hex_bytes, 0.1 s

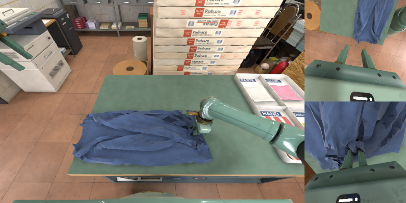R 222 597 299, -5 100 0, 1 0 100, 16. L -405 215 346, 28 95 17, 0 17 -98, 40. Base. Head 0 50. Camera 1445, 0 77 64, 100 0 0

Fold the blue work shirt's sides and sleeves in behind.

7E27F77AC800800800DA5800800800800800800A2E800800800800800
